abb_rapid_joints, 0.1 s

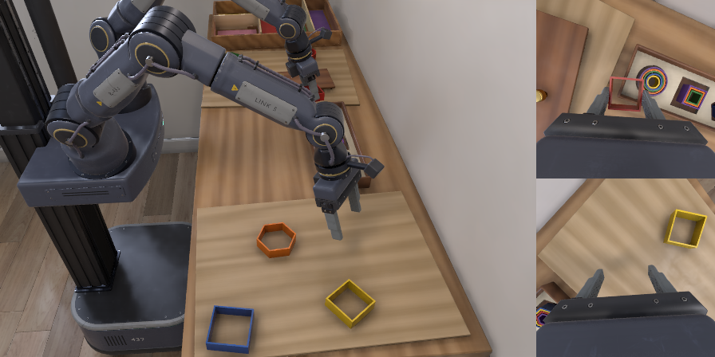R joints 9 45 -14 66 -20 48 27, 625 -424 84, 24 -18 -95, -59 -81 0, 80. L joints -32 54 -26 75 -11 45 38, 619 87 86, 29 8 -95, 28 -96 0, 56. Torso joints 530. Base. Camera 435 -1019 750, 4 74 -67, 100 -6 -1
T_ROB_R: MoveAbsJ [8.6,44.6,-13.6,66.3,-19.6,47.9,27.3], vmax, fine, tool0;
T_ROB_R: g_MoveTo 80.2;
T_ROB_L: MoveAbsJ [-31.8,53.6,-25.7,75.0,-11.1,45.1,38.2], vmax, fine, tool0;
T_ROB_L: g_MoveTo 56.3;
Set_torso [529.6];
Set_base [0.0,0.0,0.0];

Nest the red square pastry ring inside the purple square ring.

T_ROB_R: MoveAbsJ [13.3,45.9,-14.0,60.8,-17.5,50.5,26.2], vmax, fine, tool0;
T_ROB_L: MoveAbsJ [-33.2,58.6,-23.1,66.8,-10.8,49.3,37.1], vmax, fine, tool0;
T_ROB_L: g_MoveTo 51.3;
